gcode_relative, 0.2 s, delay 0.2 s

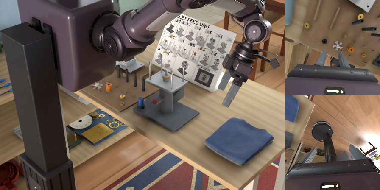R 271 -438 1209, -36 17 -92, -73 -67 16, 110. L 445 463 893, 0 0 -100, 37 -93 0, 40. Base. Camera -638 -1048 1914, 57 61 -55, 72 -69 -1

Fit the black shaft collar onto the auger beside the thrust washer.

T2 G91 G1 X-2.5 Y15.6 Z-22.3 A-0.1 B0.3 C8.0 S40.0
